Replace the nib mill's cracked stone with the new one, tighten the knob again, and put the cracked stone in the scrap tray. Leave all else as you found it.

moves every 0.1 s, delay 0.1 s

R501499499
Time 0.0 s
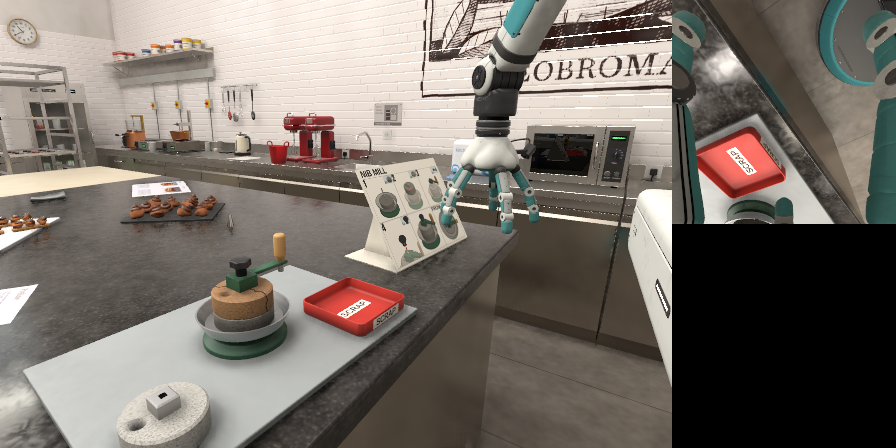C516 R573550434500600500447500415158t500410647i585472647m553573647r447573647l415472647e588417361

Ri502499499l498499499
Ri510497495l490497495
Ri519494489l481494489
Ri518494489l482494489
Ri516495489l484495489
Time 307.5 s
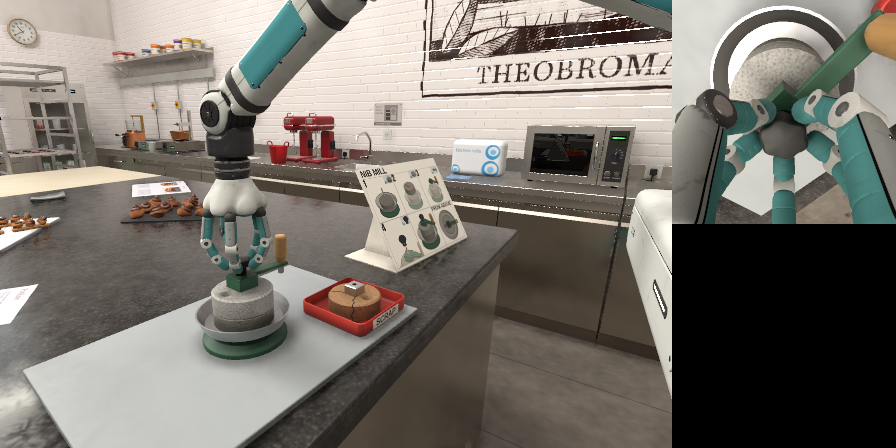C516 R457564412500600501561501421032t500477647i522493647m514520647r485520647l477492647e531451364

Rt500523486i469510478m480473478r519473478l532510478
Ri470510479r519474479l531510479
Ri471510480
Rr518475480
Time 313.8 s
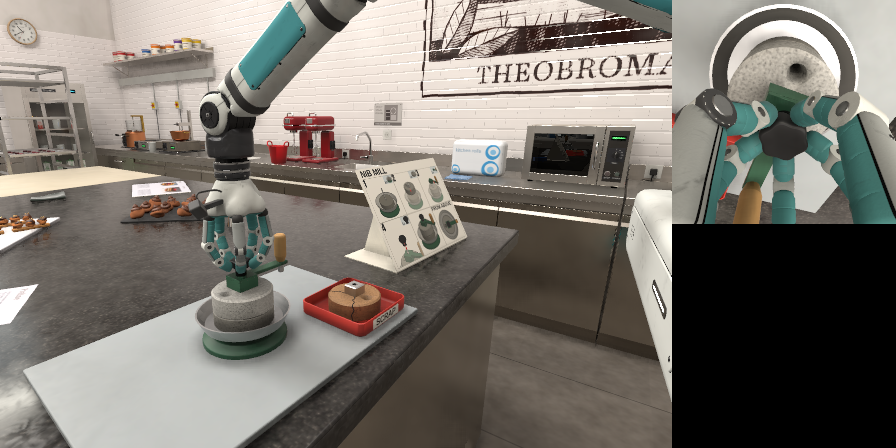C516 R457565412500600501478499597029t500478646i521493646m513518646r486518646l479493646e531451364

R502498501500517501500
R502498501500517501500
R502498501500517500500
R502498501500517500500
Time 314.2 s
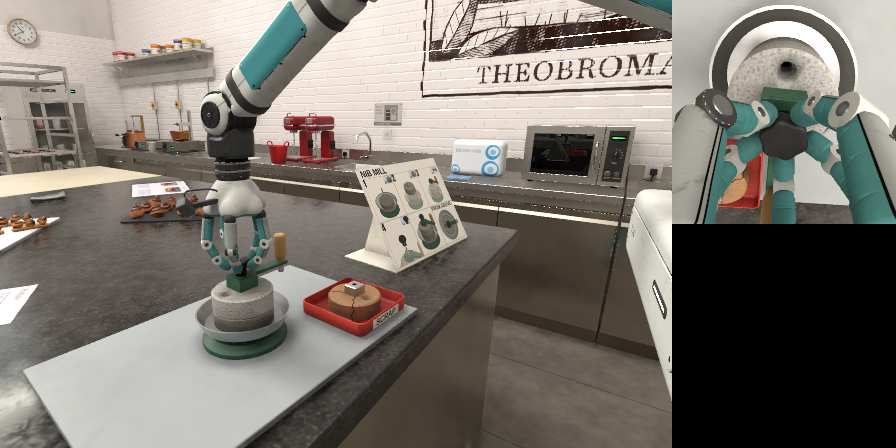C516 R457565412500600500504500600029t500478646i521493646m513518646r486518646l479493646e531451365

R502498501501517500500
R502498501501517500500
R502498501500517500500
R502498501500517500500
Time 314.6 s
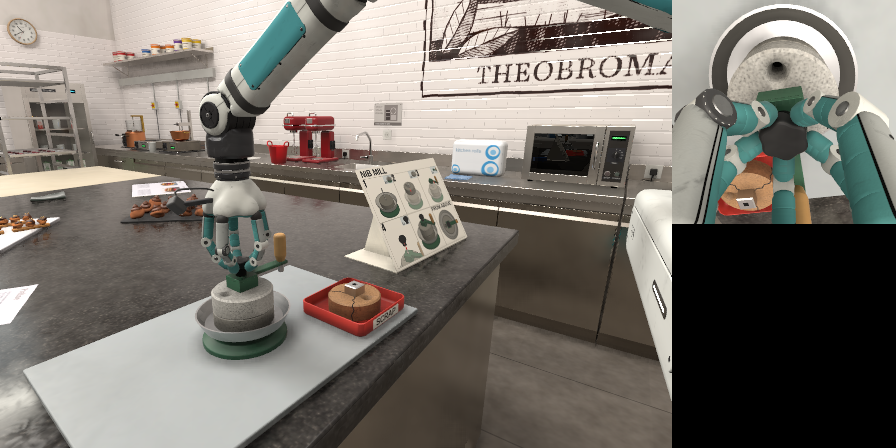C516 R456565412500600500530500595029t500478646i521493646m513518646r486518646l479493646e531451365

R502498501500517500500
R502498501500516500500
R502498501501516500500
R502498500501517500500
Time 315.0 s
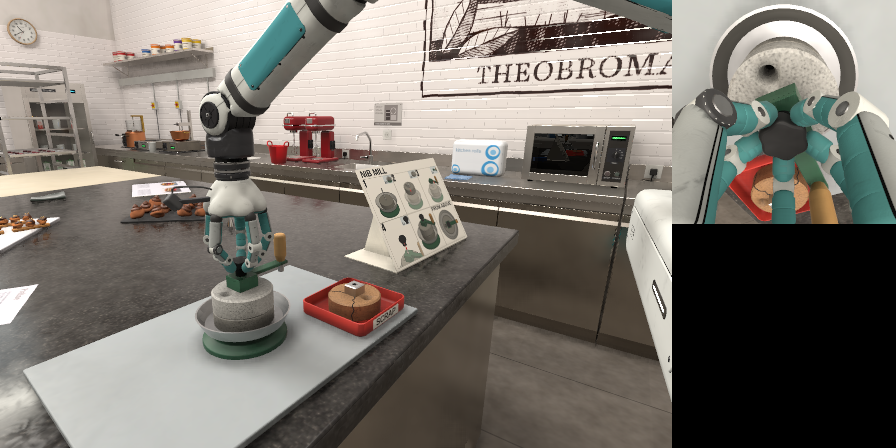C516 R456565412500600500553499585029t500478646i521493646m513518646r486518646l478493646e531451364

R502498501500517501500
R502498501500517501500
R502498501500517500500
R502498501500517500500
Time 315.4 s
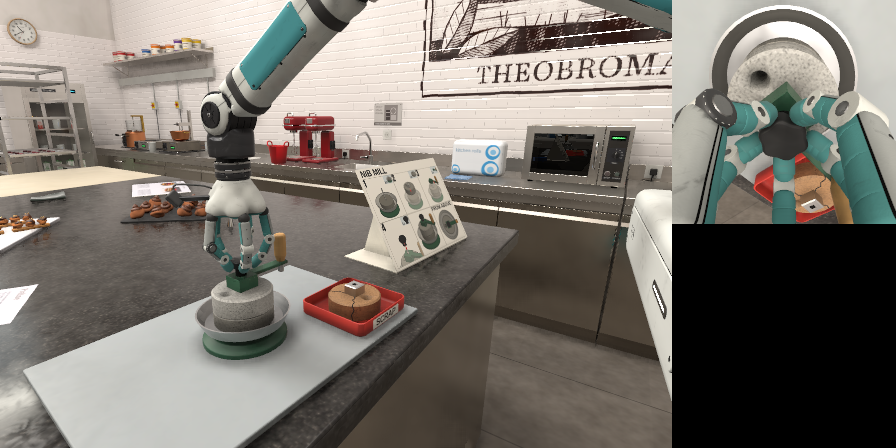C516 R456565412500600500573500568029t500478646i520493646m514518646r487519646l478493646e531451365

R502498501500517500500
R502498500501517500500
R502498500501517500500i472512481m478476479r516473480l531509479
R502498500500517500500
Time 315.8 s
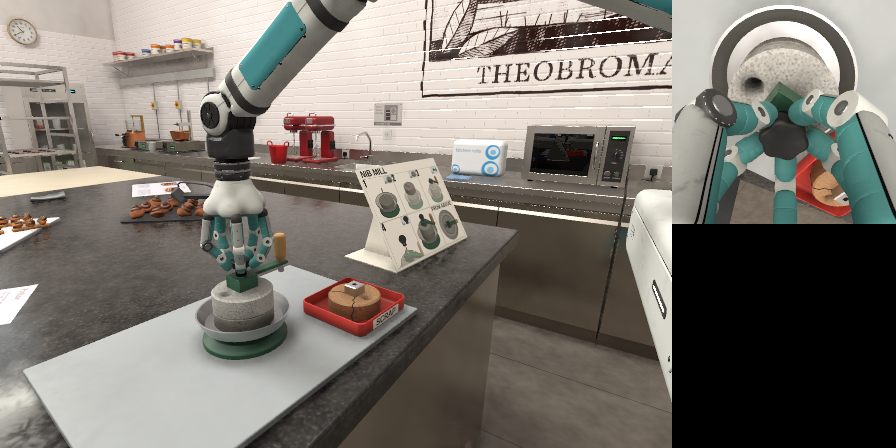C516 R456565412500600501588500547029t500478646i520492646m515517646r488519646l478494646e531451364

R502498501500517500500
R502498501500518500500
R502498500500518500500i473513481m477476478l531508479
R502498500500516500500
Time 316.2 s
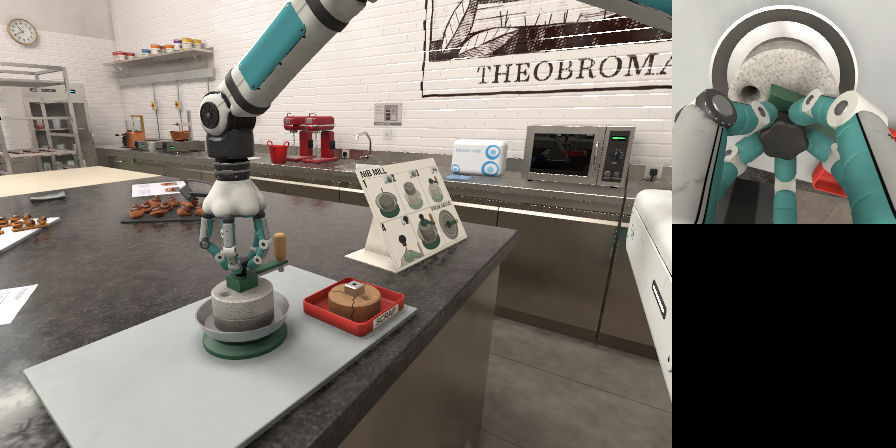C516 R456565412500600500597500522029t500478646i520492646m515517646r488519646l478494646e531451364

R502498500500510500500
hold
Rm477477478r515472479l531507479
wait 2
R502498500500503500500i473514481m476477478r515472480l531506479
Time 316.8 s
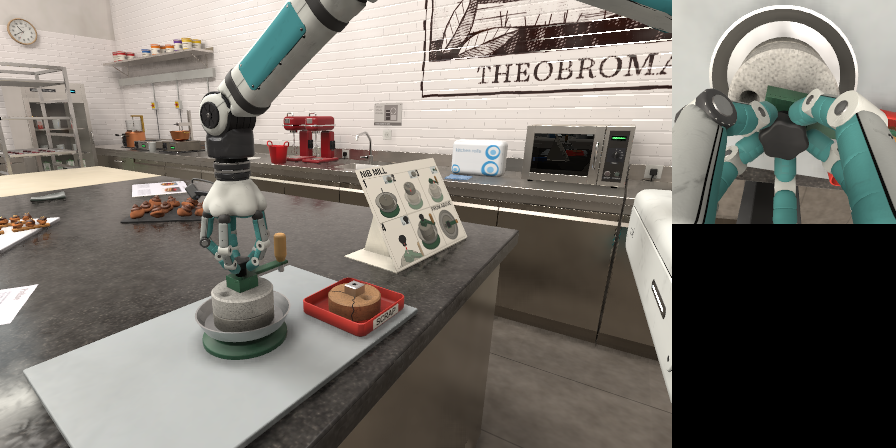C516 R456565412500600500599500514029t500478646i520492646m515517646r487519646l478494646e531451364

R502498500500505500500
R502498500500505500500
R502498500500505500500
R502498500500506500500i474515481m475478478
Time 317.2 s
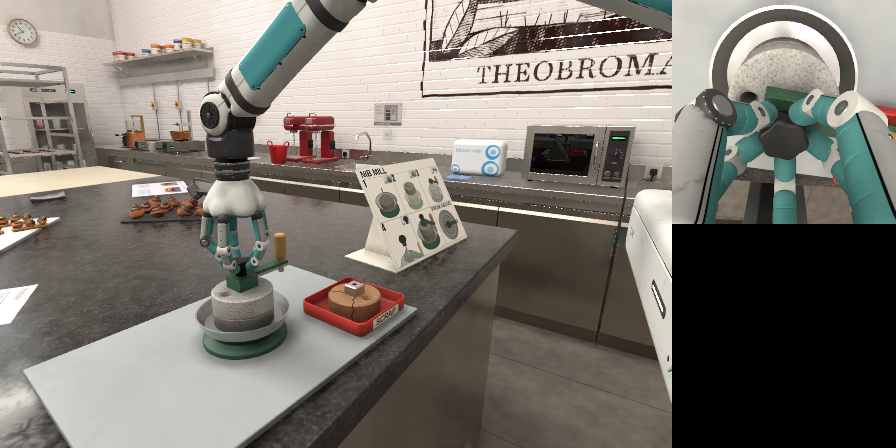C516 R456565412500600500600500509029t500478646i520492646m515517646r487519646l479494646e531451364

R502498500500506500500
R502498500500506500500
R502498500500505500500i474515481r514471479l532505479
hold
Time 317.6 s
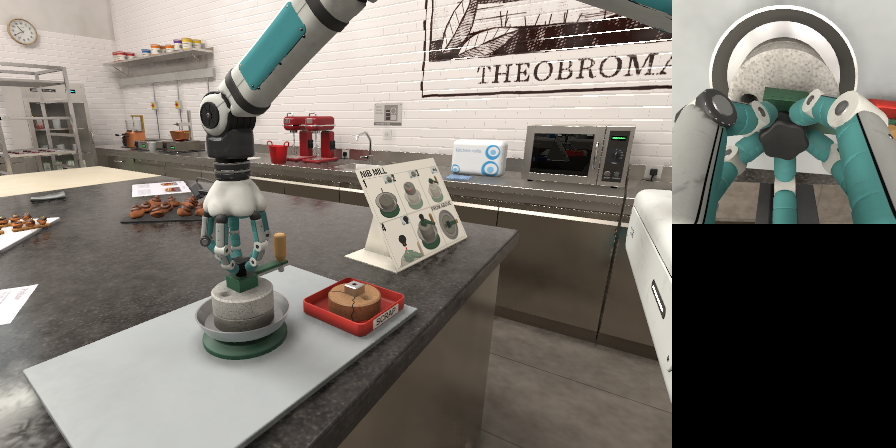C516 R456565412500600501600500502029t500478646i520492646m514517646r487519646l479494646e531451364

R502498500500502500500
hold
hold
R502498500500503500500
R502498500500505500500
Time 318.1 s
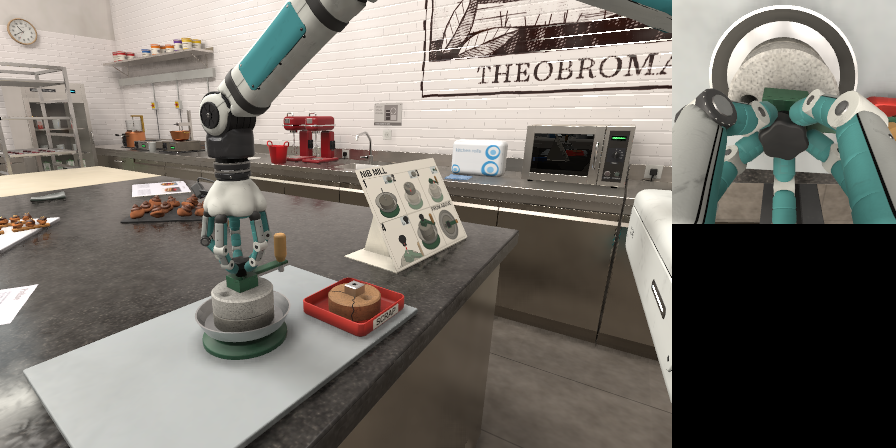C516 R456565412500600501600500501029t500478646i520492646m514517646r487519646l479493646e531451364

R502498500500506500500i474516481m474478478l532504479
R502498500500506500500
R502498500500506500500
R502498500500506500500
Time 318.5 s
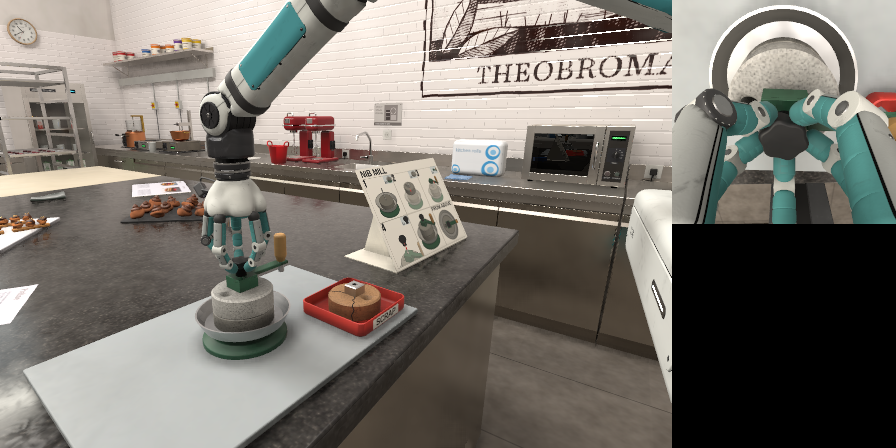C516 R456565412500600501600500494029t500478646i521493646m514517646r487519646l479493646e531451364

R502498500500506500500
R502498500500506500500
hold
R502498500500503500500
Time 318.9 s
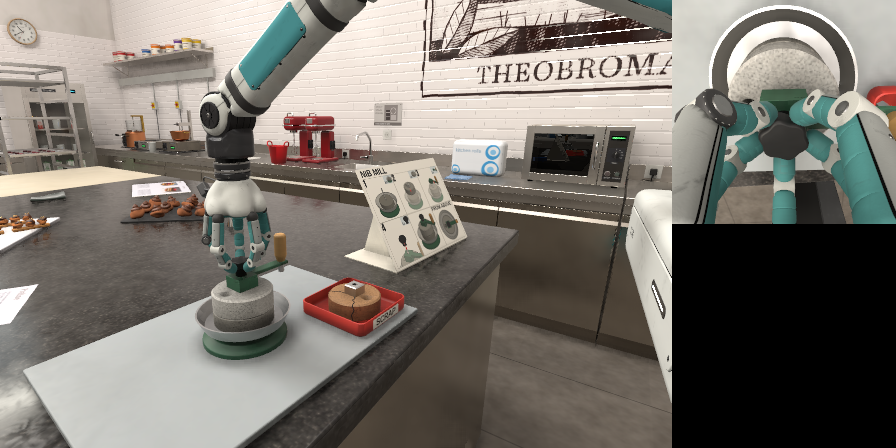C516 R456565412500600501599500488029t500478646i521493646m514517646r487519646l479493646e531451364

hold
Ri475517481m473479478r514471479l532503479
hold
R502498500500504500500
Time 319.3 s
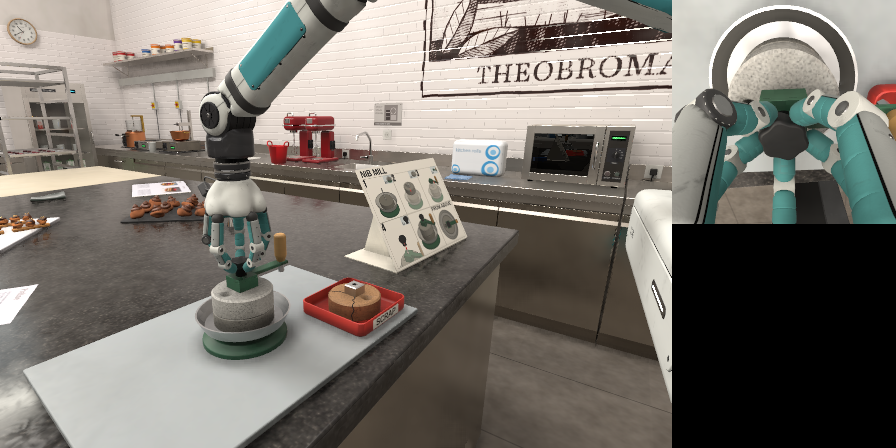C516 R456565412500600501599500487029t500478646i521493646m514517646r487519646l479493646e531451364

R502498500500506500500
R502498500500506500500
R502498500500506500500
R502498500500506500500
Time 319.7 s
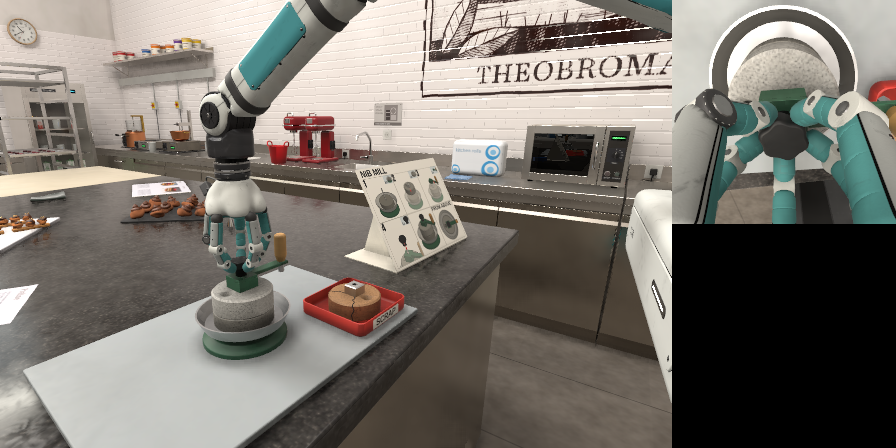C516 R456565412500600501598500482029t500478646i521493646m514517646r487519646l479493646e531451364

R502498500500507500500
R502498500500507500500
R502498500500506500500
hold
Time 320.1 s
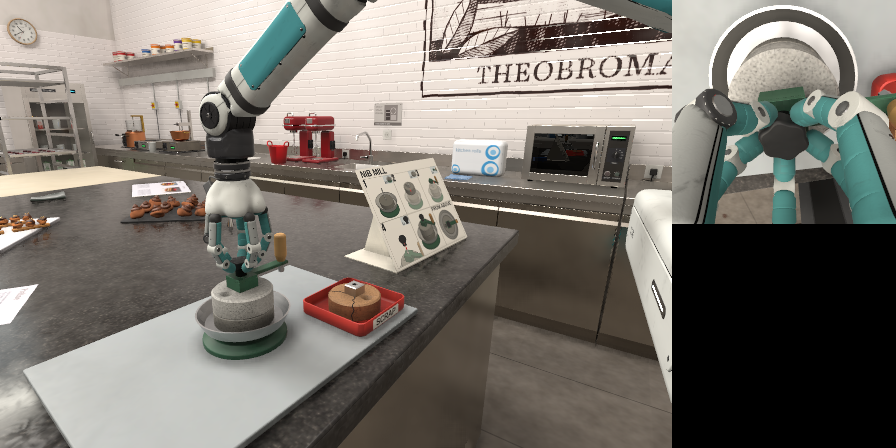C516 R457565412500600501597500475029t500478646i521493646m514517646r487519646l479493646e531451364

Rm472480478l533502479
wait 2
Rt500511494i486508492m487487491r508484491l518502491
Rt500501500i499500500m500499500r500499500l501500500
Rt500499500i501500500m500501500r499500500l499500500
Rr499500500
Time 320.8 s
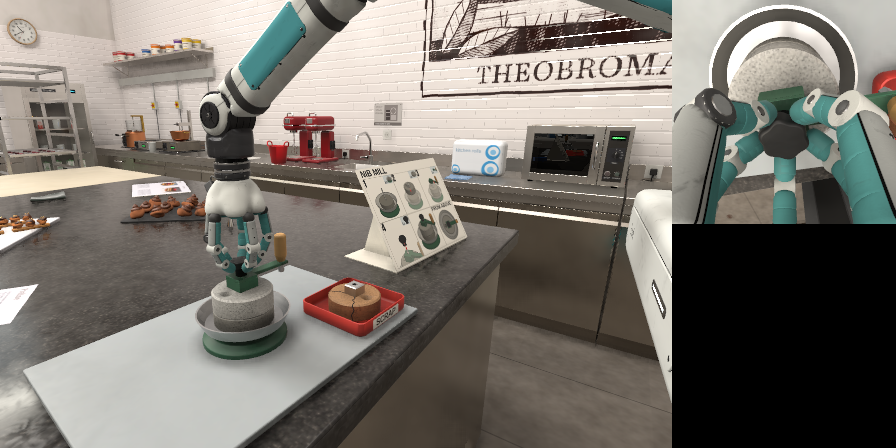C516 R457565412500600501597500474031t500477647i522491647m516517647r487520646l477493647e531451364

Rt500500499m499501499r499500499l500499499
Rt500500499i500501499m499501499r499500499l500499499
Rt500496499i505500499m502504499r497503499l496498499
Rt500491500i510498500m504508500r495507500l492497500
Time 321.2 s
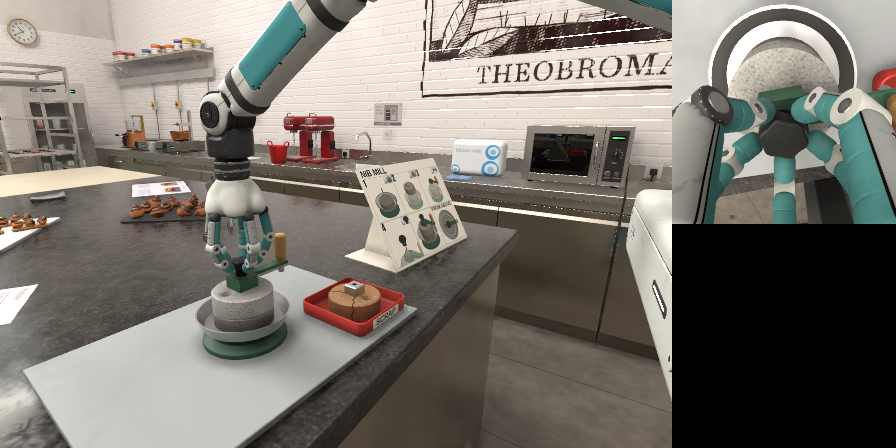C516 R457565412500600501596500473035t500475646i524492646m516520646r485521646l475492646e531451364

Ri509498500r496506500
Rt500495501i505498501r497504501l496498501
hold
hold
hold
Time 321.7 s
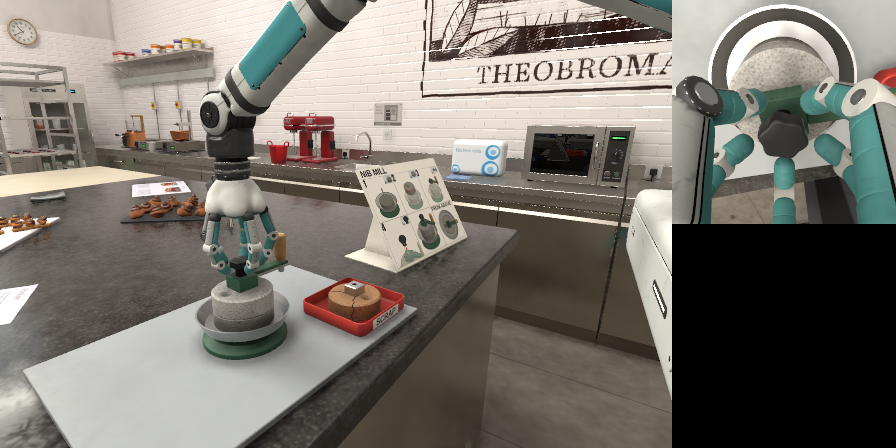C516 R457565412500600501596500473051t500467647i532489647m520527646r481527646l469490647e531451364

hold
R501496500
R501493500
R501489500500499501500
R502487500
R502486501499498500500
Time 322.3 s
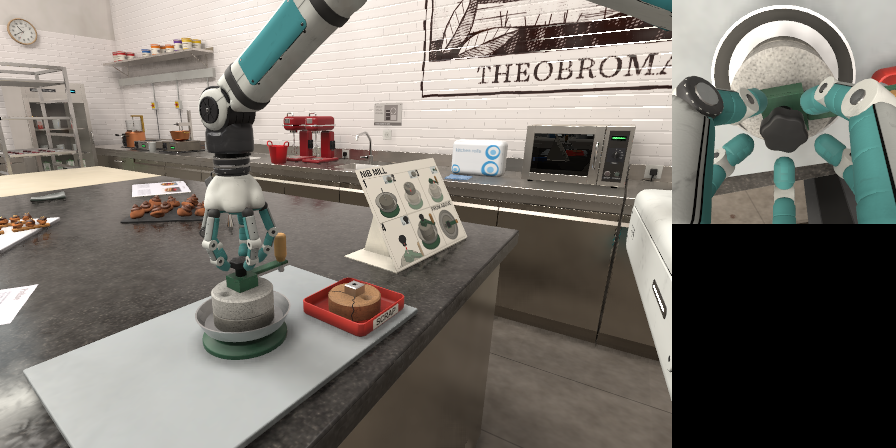C516 R456561412500600501596501474051t500467647i532489647m520527646r481527646l469490647e533449364

R501486500
R501486500500499500500
R502486500500498500500
R502486500
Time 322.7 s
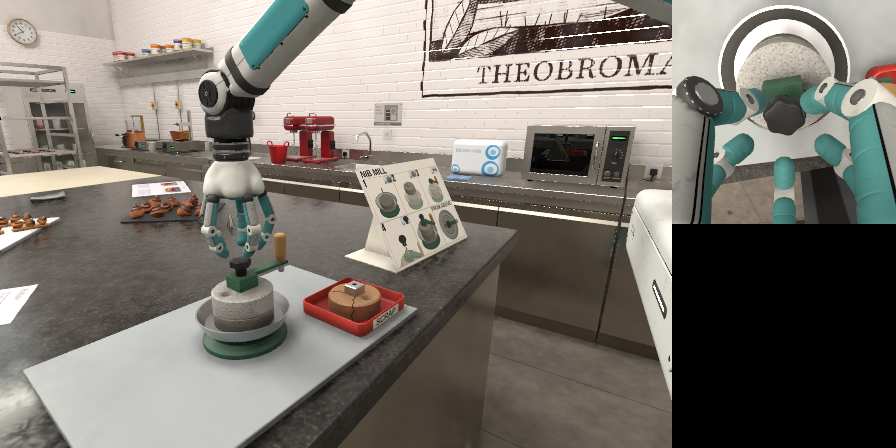C516 R456556412500600500597500476051t500467647i532489647m520527646r481527646l469490647e534446363

R502487501500499500500
R502489500500499501500
R502492500
R502495500500499500500
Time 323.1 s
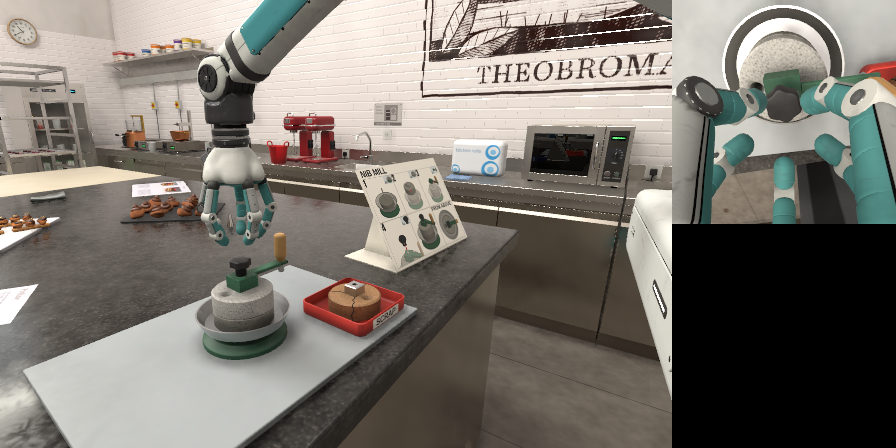C516 R457551412499600500597501478051t500467647i532489647m520527646r481527646l469490647e535444362

hold
hold
hold
R502496500t500497500i503499500m502503500r498503500l496499500
R502492499500499500500t500493500i506498500m504506500r496505500l493498500
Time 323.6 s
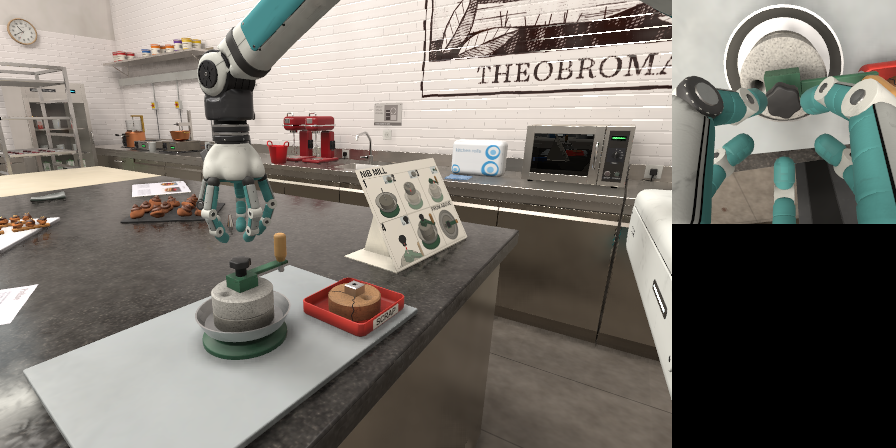C516 R457550412500600500598500478051t500466647i532489647m520527646r481527646l469490647e535444362

R504488499500497500500t500490500i509497500m505508500r494508500l490497500
R505485498500496500500t500489500i511497500m506509500r493509500l489497500
R506485498500496500500t500489500i511497500m507509500r493510500l489496500
R507486497499496500500t500489500i512497500m507510500r493510500l489496500
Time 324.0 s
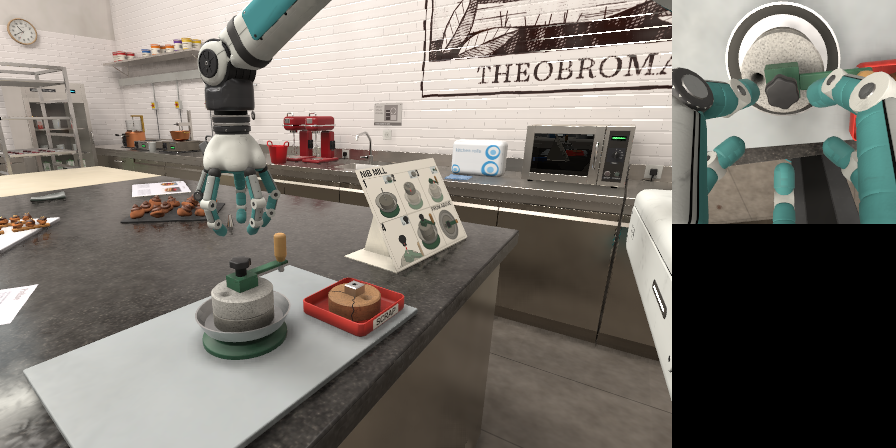C516 R458545412500600500599500483073t500455647i542486647m526536647r474536647l458486647e538441361

R509488496499496500500t500489500i511496500m507510500r493509500l489496500
R510489495500496500500t500489500i512496500m507510500r493509500l489497500
R511490494500496500500t500489500i511496500m507510500r493509500l489497500
R513491493500496500500t500489500i511496500m507509500r493510500l488496500
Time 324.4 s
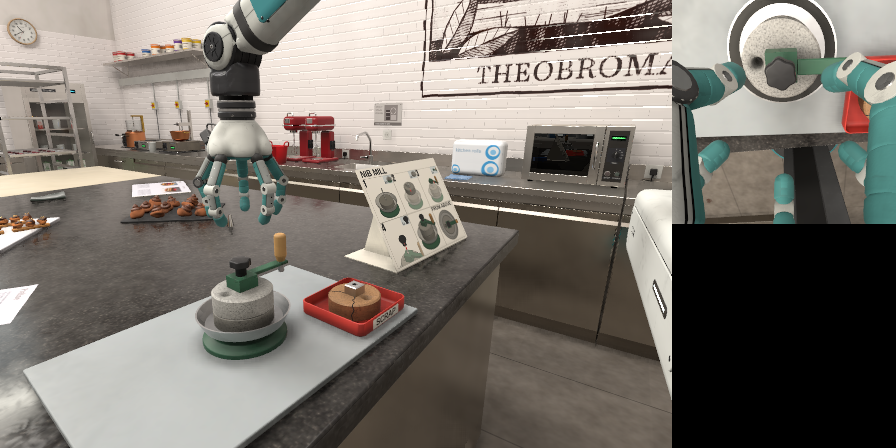C516 R461540410499600500599501489101t500441647i555482647m534547647r466547647l445482647e541436359

R514492493500496500500t500489500i511496500m507509500r493510500l488496500
R513493494500497500500t500489500i511496500m507509500r493510500l489496500
R511496495500498500500t500489500i511497500m507510500r493509500l489497500
R509497496500498499500t500489500i511497500m507510500r493509500l489497500
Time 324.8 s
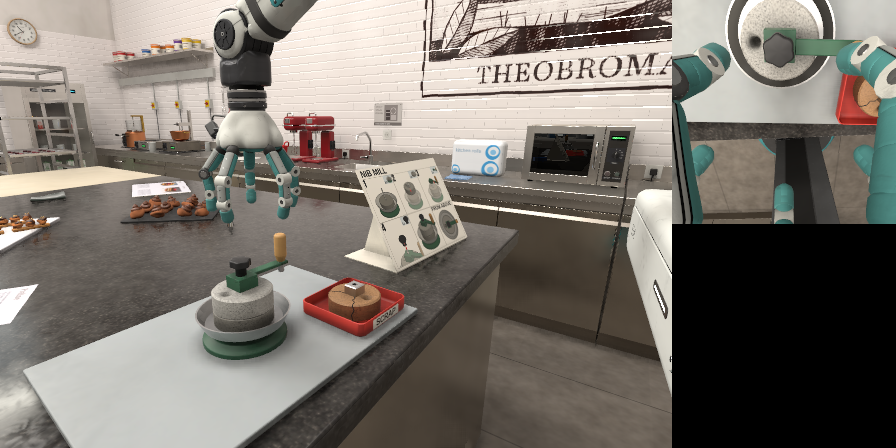C516 R466537406499600500600501494129t500427647i569477647m543558647r457559647l431477647e545431356

R506498498i511497499m507509499r493509499l489497499
Rt500491500i511496499m506509499r493509499l489496499
Rm505507500r495507500
Rt500494500i505498500r497504500
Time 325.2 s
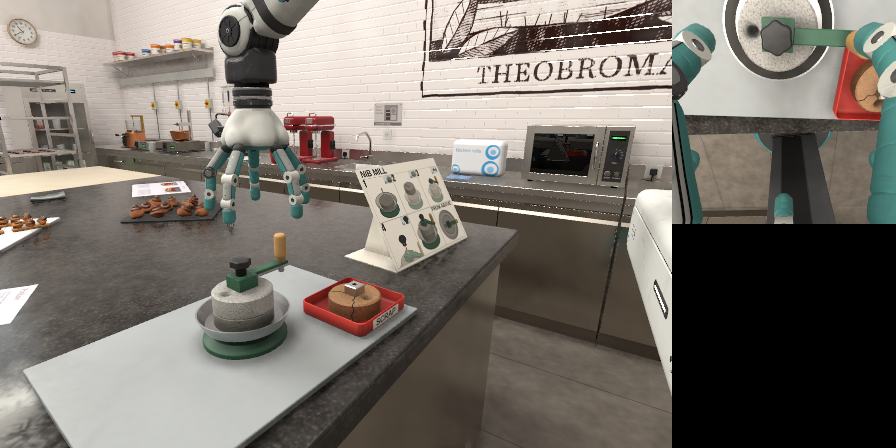C516 R468537406500600500600500496157t500415647i583473647m551570646r449570646l417473647e546431356

hold
hold
hold
hold
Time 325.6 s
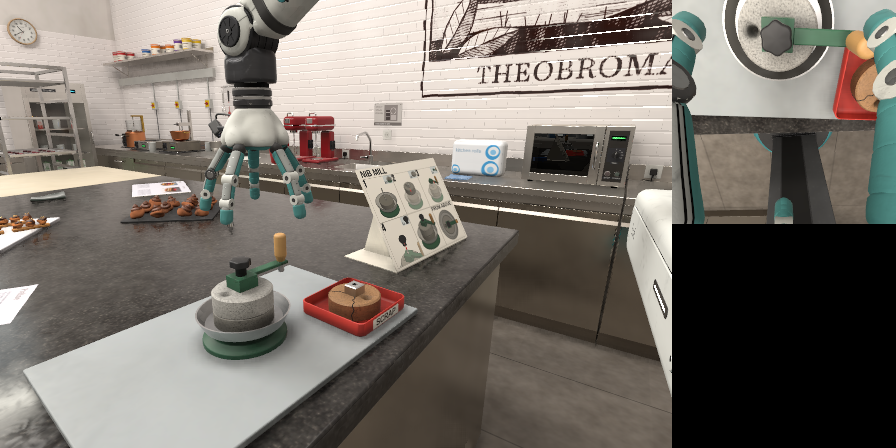C516 R468537406500600500600500496158t500410647i586472647m553573647r447573646l415472646e546431356

hold
hold
hold
hold
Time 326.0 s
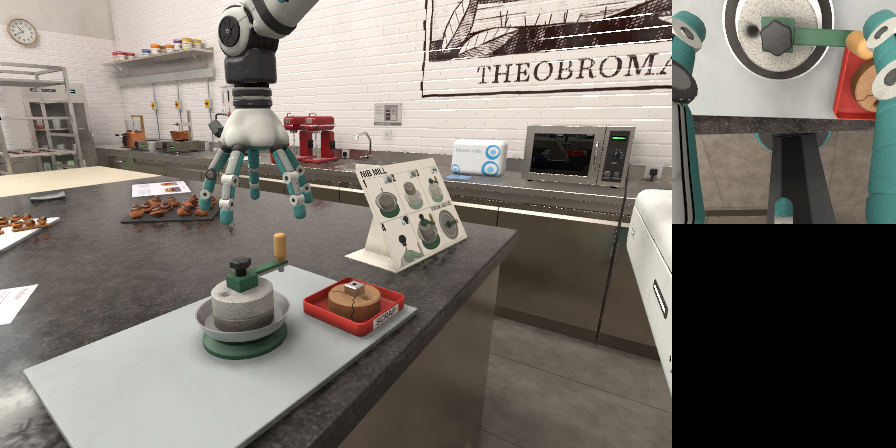C516 R468537406500600500600500496158t500410647i586472647m553573647r447573646l415472646e546431356

hold
hold
hold
hold
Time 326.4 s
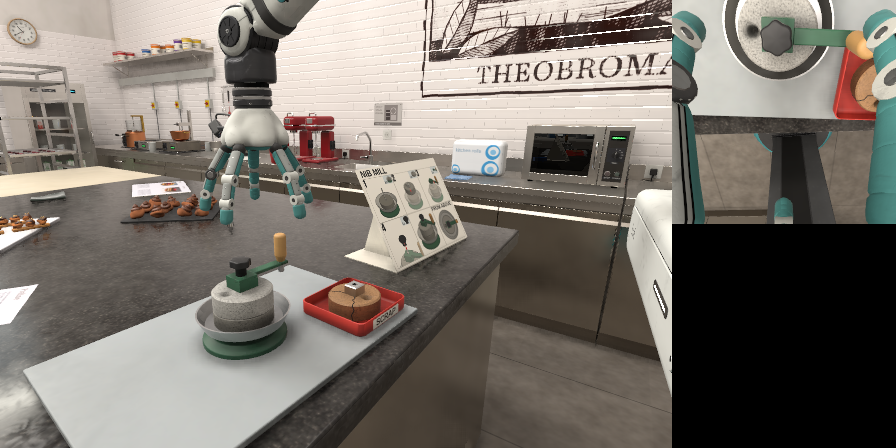C516 R468537406500600500600500496158t500410647i586472647m553573647r447573646l415472646e546431356

done
